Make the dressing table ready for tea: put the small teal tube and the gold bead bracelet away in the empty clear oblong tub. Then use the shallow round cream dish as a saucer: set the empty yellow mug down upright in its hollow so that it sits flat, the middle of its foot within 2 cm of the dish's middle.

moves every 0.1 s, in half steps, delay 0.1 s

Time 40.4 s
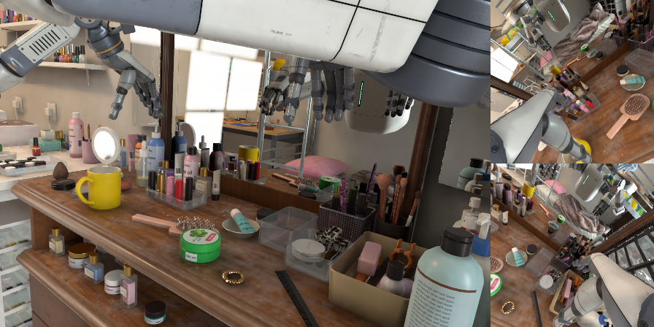C513 R525510380499600500560501580096t515488623i521606624m504606625r487607622l472604602e527489300 L441519438500600501441501420096t515512623i521394624m504394625r487393622l472396602e372511407

hold
Lm500502500
Li498500500m500519499r500511501l500502501
Li496500500m500544485r500542494l502524507
Li495500500m502555462r502563467l506554496
Lm502540457r503550448l507561468
Li498500500m502517470l505538455
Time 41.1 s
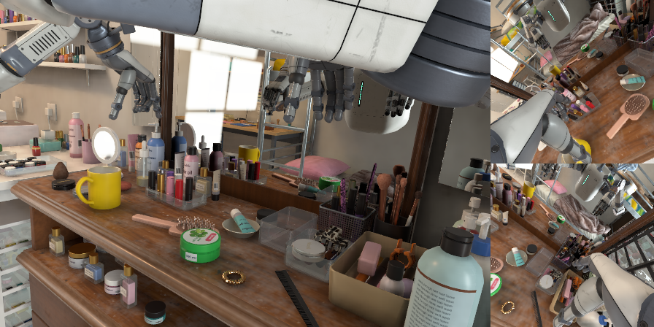C513 R525510380499600500560501580096t515488623i521606624m504606625r487607622l472604602e527489300 L441519438500600501441501419075t515512623i517395624m505448599r488450602l476438605e372511407

Ll501511465
Lm500501494l500500486
Lm500500495r500500498l501500496
Rm500498500 Lr500499496l501499497
Ri498500500m500481499r500489501l500498501 Lr500500498l501500498
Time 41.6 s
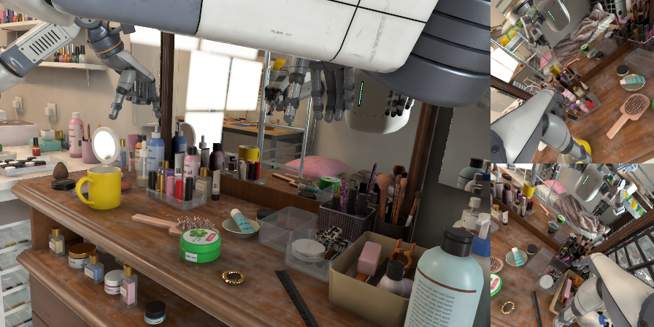C513 R525510380499600500560501580096t515488623i521606624m504606625r487607622l472604602e527489300 L441519438500600501441501420072t515512623i515394624m506457575r490460570l479462562e372511407

Ri496500500m500456485r500458494l502476507 Lr500500498l500499499
Ri495500500m502445462r502437467l506446496 Lr500500498l500499499
Rm502460457r503450448l507439468
Ri498500500m502483470l505462455
Rl501489465
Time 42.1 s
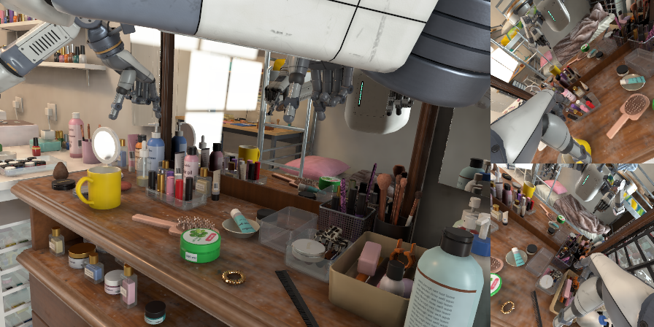C513 R525510380499600500560501580072t515488623i516604624m506545585r490540580l478541586e527489300 L441519438500600501441501420072t515512623i515394624m506457574r490460566l479461560e372511407

Rm500499494l500501487
Rt500501500i500499500m500500495r500501495l500502494
R496512500t500512501i500489501
R488530500t500514501i500487501
R480554498t500513499i500485495
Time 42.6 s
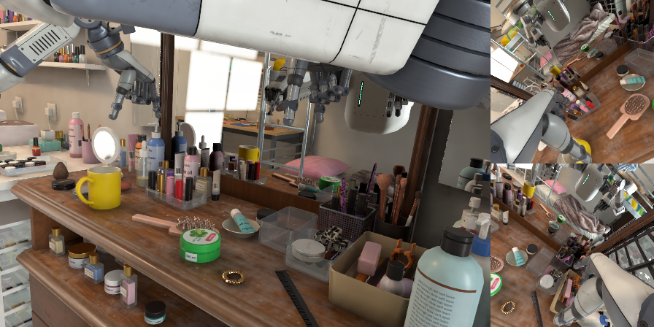C513 R524512380499600500560501580061t515495624i515598625m506543574r490540567l478539560e527489300 L441519438500600501441501420072t515512623i515394624m506457574r490460566l479461559e372511407

R471576499t500511493i500486487
R467590500t500513485i500489485
R464596499t501512492i500498501r500500499l500500499
R462598500t500515496i501488498m500500497r500500497l500500498
R462598500502500499500t500501496i500498497m501500500r499500500l501500500
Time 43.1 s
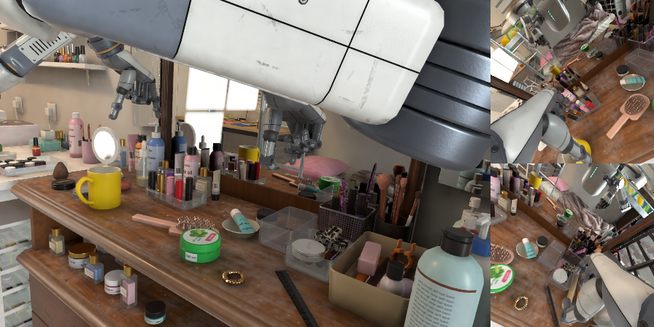C513 R516534380499600499560501580031t516516614i515581616m506543574r490540566l478539559e525498298 L441519438500600501441501420072t515512623i515394624m506457574r490460566l479461559e372511407

R464600499t500506495i501491494m500500499r500500499l501500499
R464600499t501514494i502487495m500500497r500501498l500500498
R468600499t500498501i500501499m500500501r500500501l500499500
R471598499t500490499i499510498m500500502l500500501
R476590499r500500502
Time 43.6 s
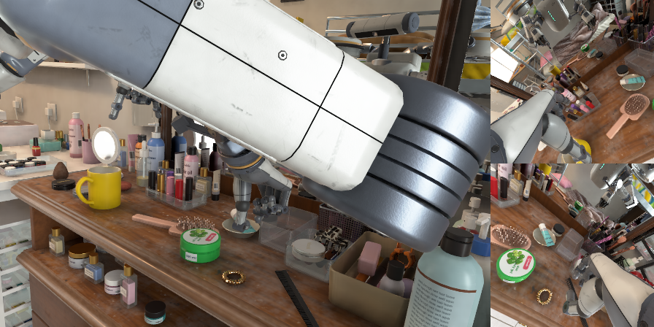C513 R506561379500600500560500580017t516524610i517570609m506543573r490540565l479539558e521510297 L441519438500600501441501420072t515512623i515394624m506457574r490460566l479461559e372511407

R479578501r500500501l500500501
R487556501i500502500
R490538499
R494522499
hold
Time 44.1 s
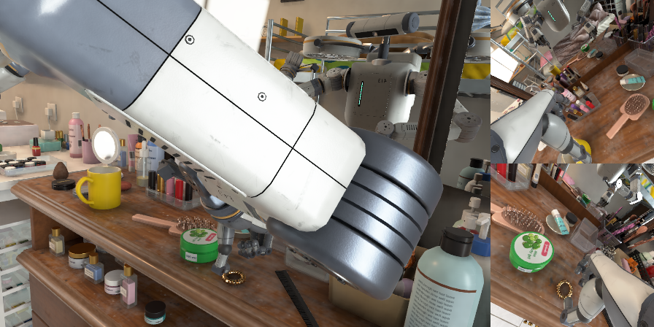C513 R502578379500600500560500580032t516515608i516579608m506544574r490540566l478539559e517518298 L441519438500600501441501420072t515512623i515394624m506457574r490460566l479461559e372511407

hold
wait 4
R500502500
R499506498
R497510495
R497512495
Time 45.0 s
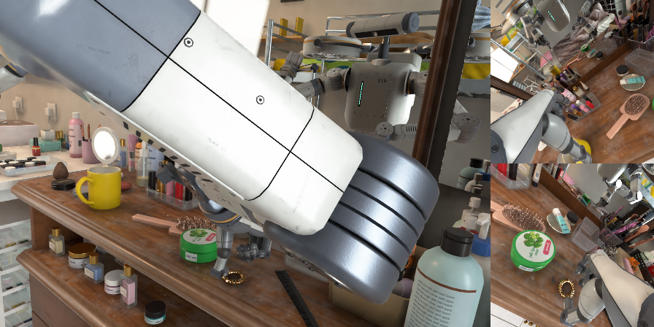C513 R501579379500600500560500580032t516515608i516579608m506544574r490540566l478539559e517519298 L441519438500600501441501420072t515512623i515394624m506457574r490460566l479461559e372511407

R498512497
R496510498e503494505
R496510498e506488510
R500510500e506488510
R500512500e506488510
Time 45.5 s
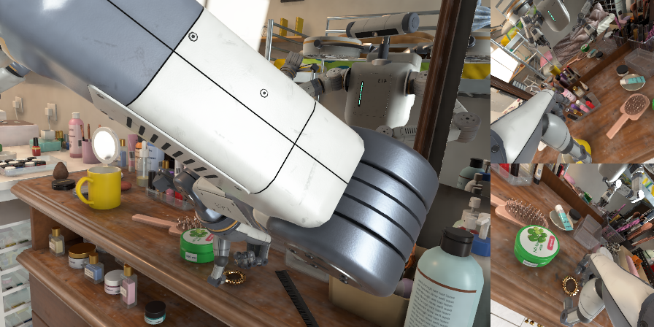C513 R501582378500600500560500580032t516515608i516579608m506544574r490540566l478539559e517518299 L441519438500600501441501420072t515512623i515394624m506457574r490460566l479461559e372511407

R500510500e506486513
R500510500e505488511
R500512500e505488511
R500508500e504490510
R502500499e497506495
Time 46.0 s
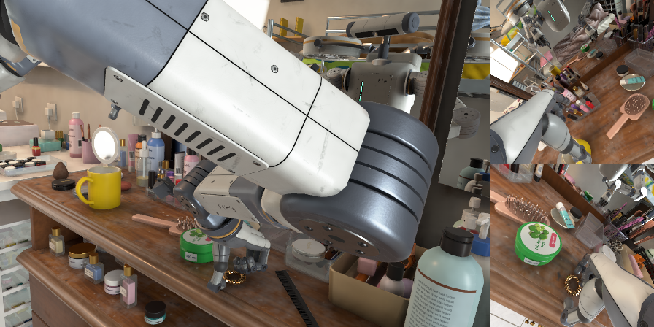C513 R501584378500600500560500580032t515515607i516579608m506544574r490540566l478539559e519514302 L441518438500600501441501420072t515512623i515394624m506457574r490460566l479461559e372511407

hold
hold
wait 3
Rt501505499i501495499
hold
hold
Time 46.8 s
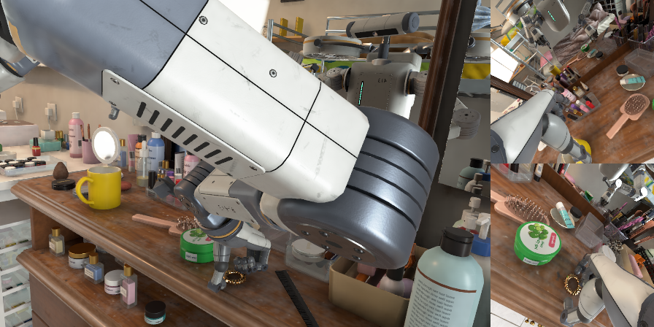C513 R501584378500600500560500580030t516516607i516578608m506544574r490540566l478539559e518515301 L441519438500600501441501420072t515512623i515394624m506457574r490460566l479461559e372511407

Rt500504499i500495500
Ri500495500
Rt500503500i500498500
Rt500500499i500499499r500500499
R500502500499500498500t500502499i500497498m500500497r500500497l501501498
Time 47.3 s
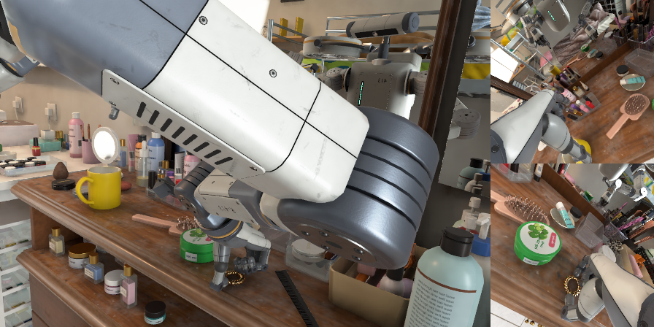C513 R501584378500600500560500580022t516521607i517572608m506544574r490540566l478539559e518515301 L441519438500600501441501420072t515512623i515394624m506457574r490460566l479461559e372511407

hold
R500502500t500503500m500500497r500500497l501500497
R500504500t501503500i501496500m500500497r500500497l500500498
Rm500500497r500500497l500500498
R500502500m500500497r500500497l500500498
Rm500500497r500500497l501501498
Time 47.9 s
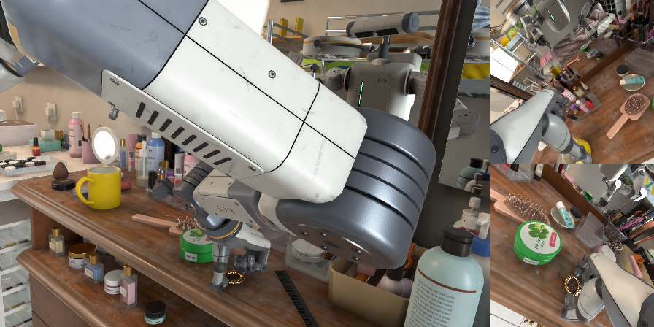C513 R501584378500600500560500580022t517521606i517572607m506544569r490540561l479540556e518515301 L441519438500600501441501420072t515512623i515394624m506457574r490460566l479461559e372511407

hold
Rt500503499i500496499m500501497r500501498l500501498
hold
hold
R499494498r500502499
R500484500
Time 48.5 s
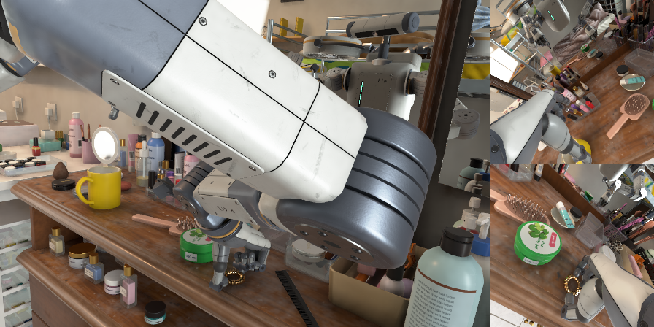C513 R501584378500600500560500580022t517521606i517572607m506545564r490541558l478541553e518515301 L441519438500600501441501420072t515512623i515394624m506457574r490460566l479461559e372511407

R502476503
R503470505
R508452512
R513434520
R521426536
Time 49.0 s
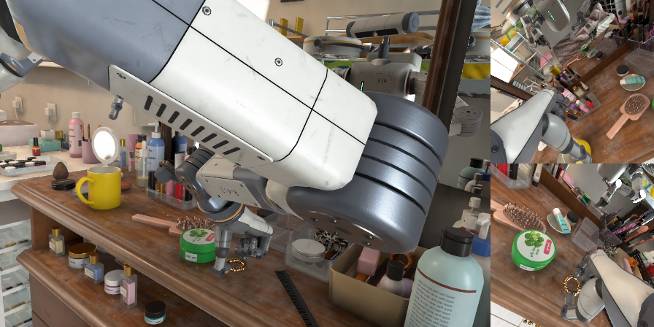C513 R502576380501600500560500580021t517522606i517572607m506545564r490542557l478541552e520512302 L441519438500600501441501420072t515512623i515394624m506457574r490460566l479461559e372511407

R532430551501498497500
R541452568501498490500
R549478580500498486500
R552494585500498486500
R553498587502498485500
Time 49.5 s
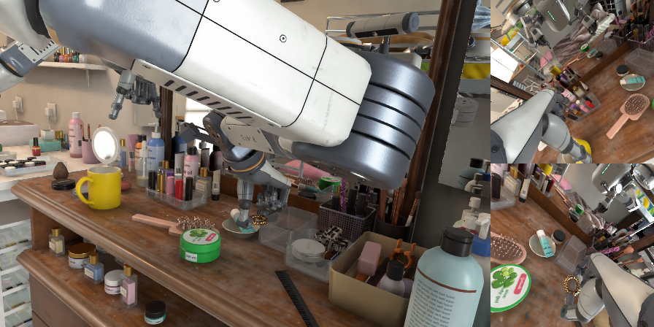C513 R512562395507600500559496581022t517522606i517572608m506545564r490543557l478541552e520505312 L441519438500600501441501420072t515512623i515394624m506457574r490460566l479461559e372511407

R552500585502496485500
R549504585502496485500
R545514574502498489500
R537520557502498492500
R524520537
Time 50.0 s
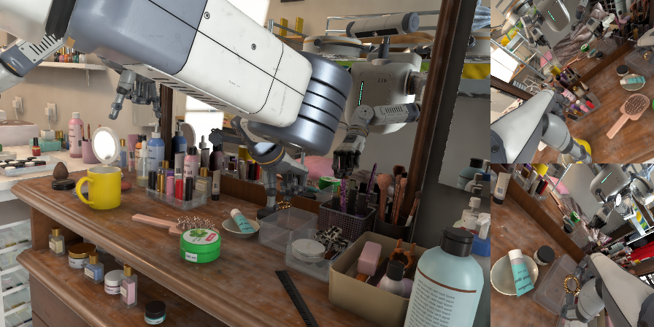C513 R526563418518598500556489582022t517522606i517572608m506545564r490543557l478541552e511504330 L441519438500600501441501420072t515512623i515394624m506457574r490460566l479461559e372511407

R513518525502500499500
R508512512
hold
R500502500502500499500
hold
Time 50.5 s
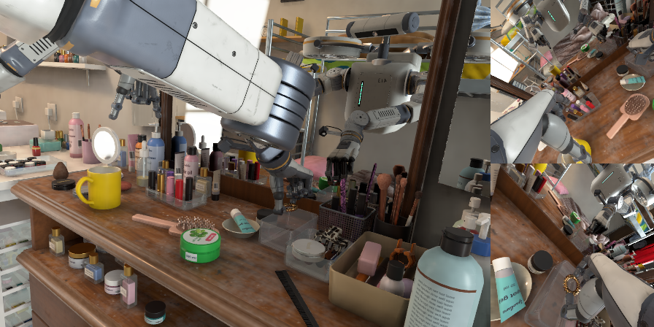C513 R530566424520598501555488583022t517522606i517572608m506545564r490543557l478541552e506505337 L441519438500600501441501420072t515512623i515394624m506457574r490460566l479461559e372511407

hold
hold
R497520499
R496542500
R497554502
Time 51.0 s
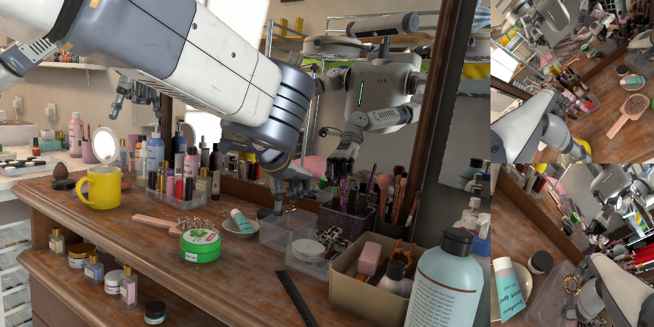C513 R529568424520598501555487583022t517522606i517572608m506545564r490543557l478541552e505505337 L441519438500600501441501420072t515512623i515394624m506457574r490460566l479461559e372511407

R498556501
R500546500
R499532498499500498500t499502500
R500516500t500501500i500499500
Rt500499500i500501500
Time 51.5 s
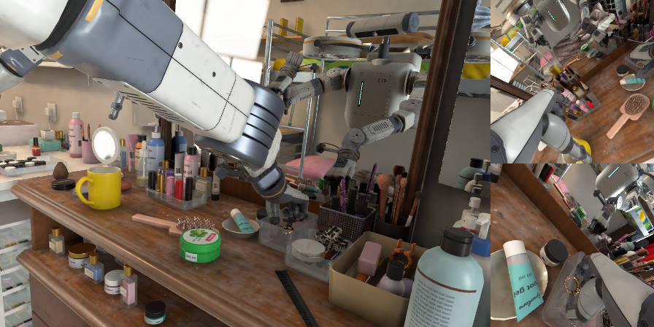C513 R529580424521598501555488583022t517522606i517572608m506545564r490543557l478541552e498511340 L441519438500600501441501420072t515512623i515394624m506457574r490460566l479461559e372511407

Rt500497500i500504500
Rt498496500
Rt499497500i499503500m500499503r500499502l500500502
Rt500498500m500500506r500497504l500500503
Rm500499507r500498507l500499503
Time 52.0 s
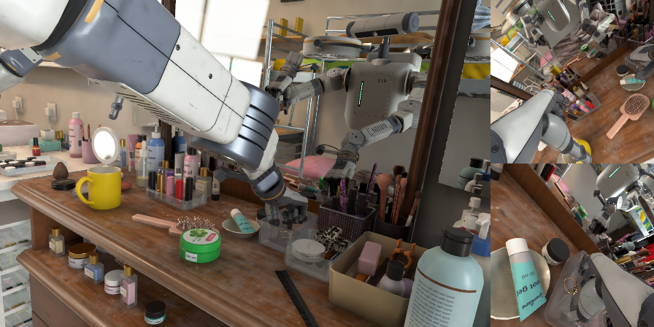C513 R529581424521598501555488583027t515518607i516575608m506544565r490542558l478541553e498511340 L441519438500600501441501420072t515512623i515394624m506457574r490460566l479461559e372511407

Ri500501500m500500506l500500503
Rl500500502
Rm500500502r500500502l500500502
hold
Rm500500501l501499502
R500496500l501499502 Lt500495501i500505501
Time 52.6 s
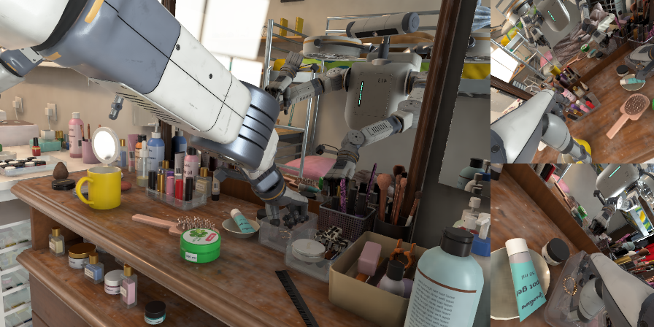C513 R529581424521598501555488583028t516517607i516577608m506544574r490540565l478540558e498511340 L441519438500600501441501420072t515512623i515394624m506457574r490460566l479461559e372511407

R500480500 Lt500488501i500511501
R500460500 Lt500487501i500514501
R502434499 Lt500487500i500514500
R500414496 L503502501t500488500i500513500
R494408483 L515508498500504500500t500487500i500513500
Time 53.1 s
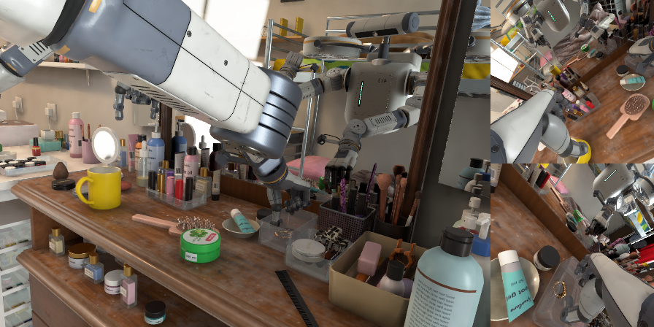C513 R529570423521598501555487583028t516517607i516577608m506544574r490540566l479539560e503507338 L441519438500600501441501420047t515496624i515412625m506457574r490460566l479461559e372511407

R487410465 L535518495500508500500t500497500i500502500
R486418445 L557530492501514502500t500488499i500511499m500500499r500500499l500500499
R489426431499500503500 L573540491503518501500t500497500i500504500m501500500r499500500l500501500
R502440421500502507500 L582546491503522501500t500497500m500500501l500500501
R514450415499502513500 L586550490501522502500t500493499i500507499m500500499l500500501
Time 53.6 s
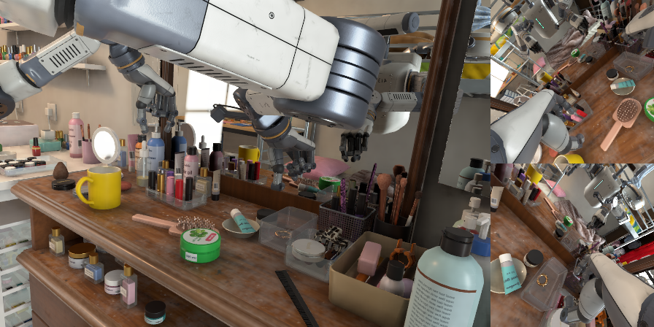C513 R526548410520598502555487582028t516517607i516577608m506544574r490540566l479539560e517497325 L455526437500600501431501427027t515483624i515425625m507457574r490460566l479461559e380513407

R523460409498502515500 L588550489503522501500t501479496i502520496m500500497r500499498l500499498
R529464408498502515500 L588548489502522499500t500500501i500498500m500499500r501500500l501500500
R529466408498502515500 L588548489502522499500t500507501m500500502
R530466410498502515500 L588550489503522501500m500500502r500500501l500500501
R528472421499502513500 L588550489503522501500
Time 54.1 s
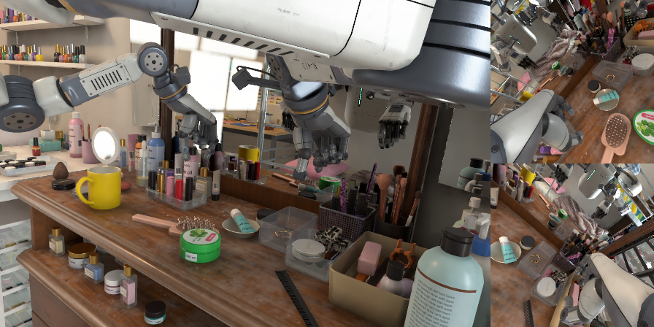C513 R532537386507600501558495581028t516517607i516577608m506544574r490540566l479539560e526491300 L479540434498600502418500443024t515480624i516426625m506456574r490460566l479461559e396516405

R523476436498502511500 L587550492502522499500
R516482454498502508500 L578554493502520499500
R511490472499500506500 L567558493502516499500
R505496485 L549560495502510499500
L534556497
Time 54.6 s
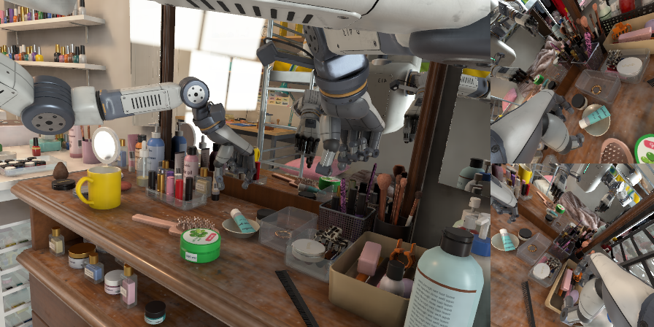C513 R537532372500600500559500580028t516517607i516577608m506544574r490540566l479539560e527487285 L499554431498600503409499459027t515482624i515424625m506456574r490460566l478461560e414515399

L519546500
L509530499
hold
L500504500
hold
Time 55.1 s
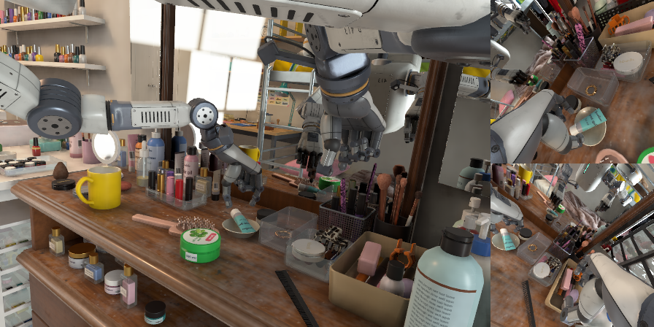C513 R536532372500600500559500580028t516517607i516577608m506544574r490540566l479539560e527487284 L503563431498600504409500460027t515482624i515424625m506456574r490460566l478461560e419516395

hold
hold
L499512506499502498500t500497500i500502500
L499526510496502498500t500493500i500506500m500500497r500500498l501500498
L498534508496502498500t500498500i500501500m499500500r501500500l501500500
L500534504t500494499i500505499m500500499r500500499l500500499
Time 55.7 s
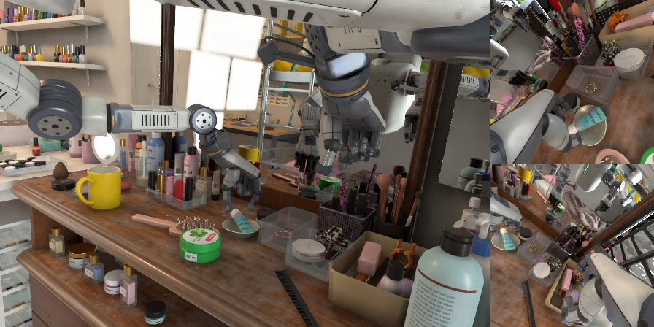C513 R536532372500600500559500580028t516517607i516577608m506544574r490540566l479539560e527487284 L503567432499600502408500460021t515478624i515428625m506456573r490460565l479461559e420516395

L498528501t500502500i500498500m500500502r500500501l500500501
L500520500m500500501
L500512500
hold
hold
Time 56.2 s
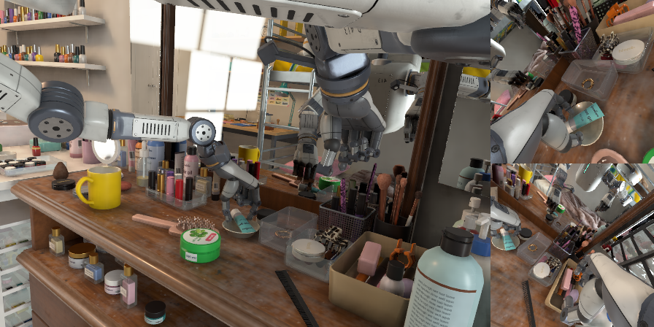C513 R536532372500600500559500580028t516517607i516577608m506544574r490540566l479539560e527487284 L503572433500600502408500461023t515479624i516426625m506456574r490460566l479461559e421517393

Lt500496500i500503500
hold
Lt500496500i500503500
Lt499497500i499503500
Lt499497500i499503500
Lt500497500i500503500
Lt500497500i500504500
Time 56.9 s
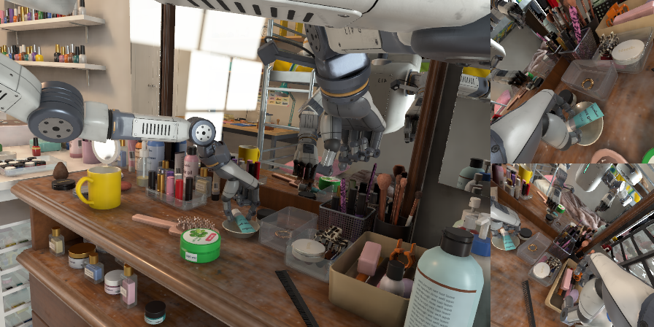C513 R536532372500600500559500580028t516517607i516577608m506544574r490540566l479539560e527487284 L503572433500600502408500461015t515474624i515430625m506457574r490460566l479461559e421517393

Lt500497500
Lt500497500i500504500
Lt500502500i500504500
Li500504500
Lt500497499i500502499
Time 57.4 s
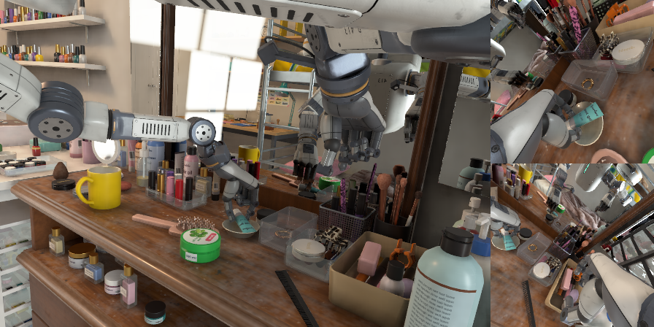C513 R536532372500600500559500580028t516517607i516577608m506544574r490540566l479539560e527487284 L503572433500600502408500461011t515471624i515434625m506457574r490460566l479461559e421517393

Lt501491498i501505498m500500497r500500498l500500498
Lt501490498i501507498r500500497
Lm500500497r500500497l501500497
L500496500m500500497r500500497
L500482500i501508498m500500497r500500497l501499498
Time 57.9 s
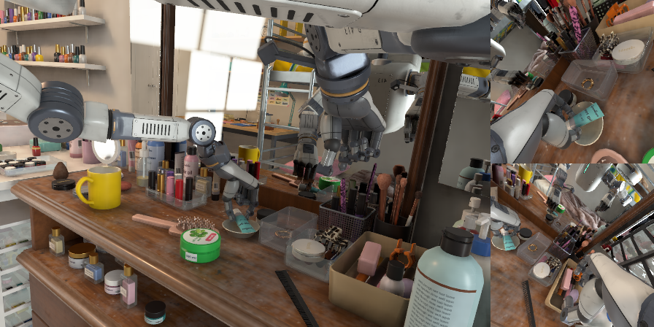C513 R536532372500600500559500580028t516517607i516577608m506544574r490540566l479539560e527487284 L503572433500600502408500461009t515470624i516436625m506456571r490460563l479461557e421517393

L500462500m500500497r500500497l500500498
L501436502
L504422500m500500497r500500497l500500498
L515434493507506500500
L521454489514514500500m500500497r500499498l500499498
